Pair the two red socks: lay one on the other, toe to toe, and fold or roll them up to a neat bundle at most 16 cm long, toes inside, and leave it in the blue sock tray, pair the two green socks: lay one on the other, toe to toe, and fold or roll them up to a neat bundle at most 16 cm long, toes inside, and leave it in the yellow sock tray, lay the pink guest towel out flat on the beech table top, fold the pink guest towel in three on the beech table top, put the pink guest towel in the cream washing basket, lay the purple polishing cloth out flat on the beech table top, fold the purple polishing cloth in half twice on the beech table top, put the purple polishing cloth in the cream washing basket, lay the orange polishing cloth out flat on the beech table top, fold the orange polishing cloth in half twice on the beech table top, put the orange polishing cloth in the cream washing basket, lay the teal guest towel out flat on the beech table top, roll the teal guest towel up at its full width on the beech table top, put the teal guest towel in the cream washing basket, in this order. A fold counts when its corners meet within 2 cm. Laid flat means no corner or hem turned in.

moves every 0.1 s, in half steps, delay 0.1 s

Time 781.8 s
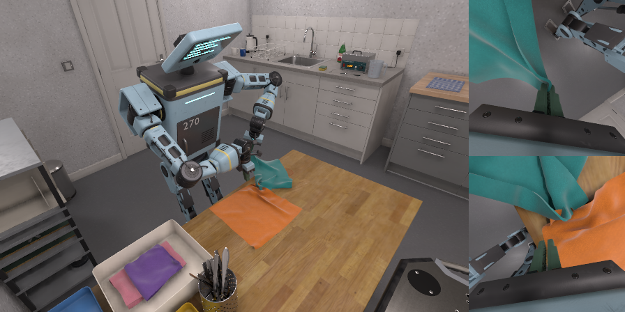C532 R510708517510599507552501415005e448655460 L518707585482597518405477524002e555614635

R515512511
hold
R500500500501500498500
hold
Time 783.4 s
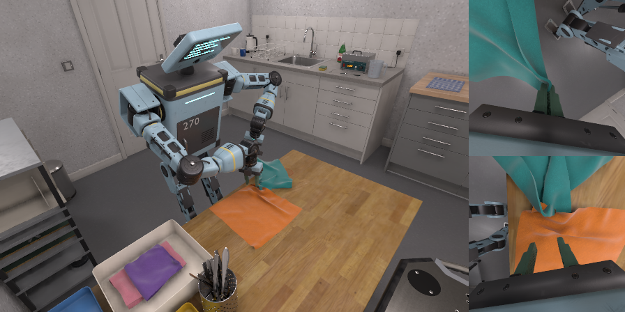C532 R516704499508600501591494460047e451644452 L519708586481597518405477524002e555614636

R516496445493464500507e502468480 L502502504
R514498444492464502500 L502502504
R516500440491464499508 L502502504
R515506442493464500500 L503502502
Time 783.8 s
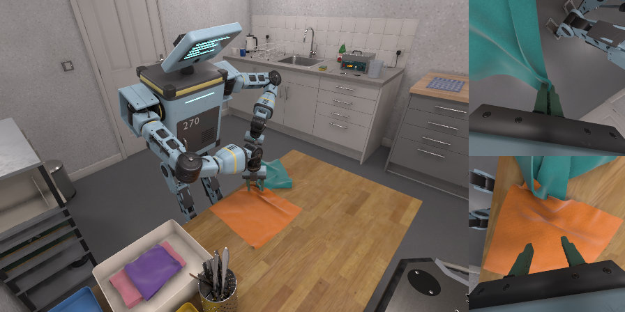C532 R519703487507600497599493486062e451637448 L519709587481597518405477524002e554614637

R517506443493464500507 L503502502
R516508445493464500500 L505502503
R515510446493464500507 L504502505
R517512447493464500500 L503502502
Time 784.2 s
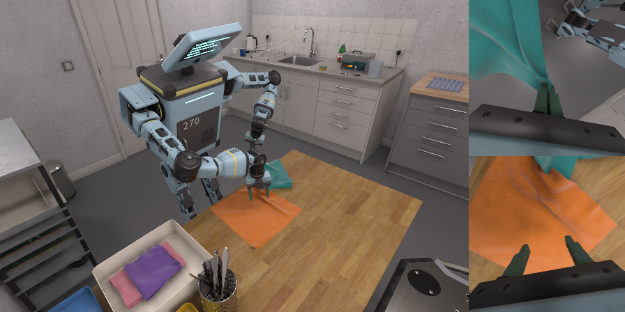C532 R523705474508600494599493513076e451635446 L520709588481597518405477524002e554613637

R517514450491462499507 L503504502
R514516455491462499500 L502502504
R511518460493464500508 L502502504
R511522465492464502500 L502502504
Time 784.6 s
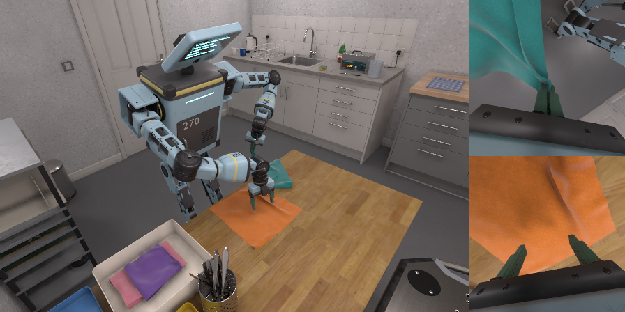C532 R526708464509599491591495541091e451633445 L521709588481597518405477524002e554613638

R511522469492464502507 L502502504
R510520478493464500500 L502502504
R507522483494466499500 L502502504
R505524491496478500500 L503502502
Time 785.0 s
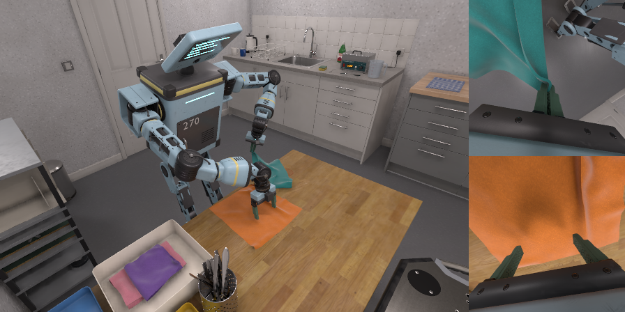C532 R528713458511599488577499564099e452633446 L522710589481597518405477524002e553613638

R502524497 L503500502
R499524502 L503500502
R498524499 L503500502
R500524500
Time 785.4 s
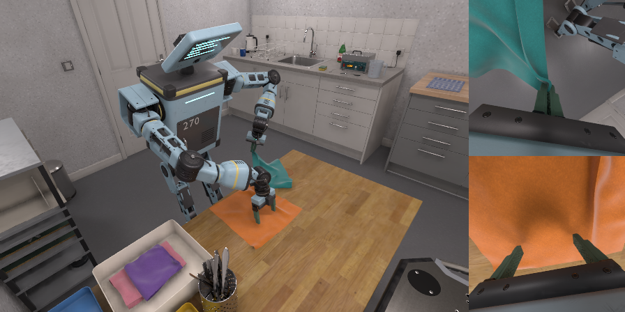C532 R528718457512599488573500568099e452636448 L522710590481597518406477524002e553613639

R500524500 L502500501
R502516497
R506506490
R508502486
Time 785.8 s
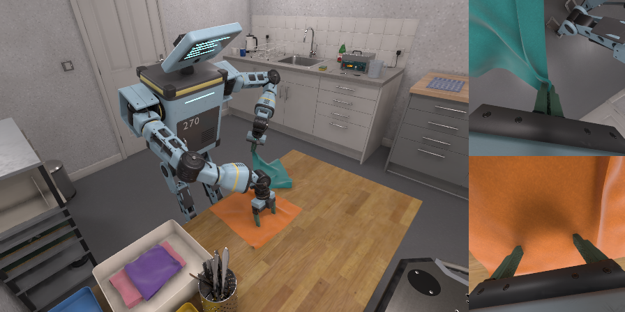C532 R529722457512599488573500568099e453638450 L522710590481597518405477524002e553612639

R509502484
R510502483
R510502478
R513502477
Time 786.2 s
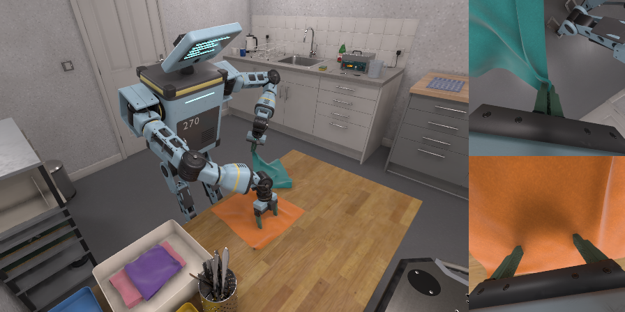C532 R530722454512599488573500568099e454638451 L522710590481597518405477524002e553612639

R513502477 L500500500
R512502479
R512502479
R511502481
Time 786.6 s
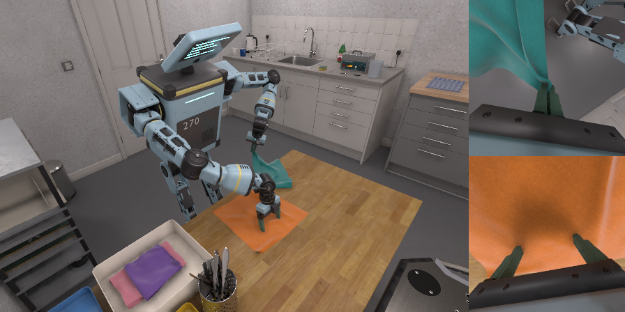C532 R533722450512599488573500568099e456638454 L522710590481597518405477524002e553612639

R511502481
R507502483
R507502488
R503502490
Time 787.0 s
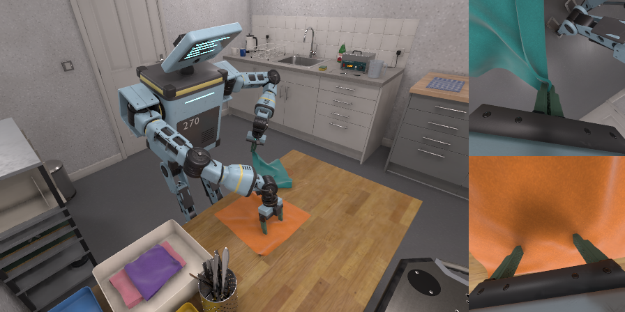C532 R535722446512599488573500568099e458638457 L522710590481597518405477524002e553612639

hold
hold
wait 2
L502502497
L503504490
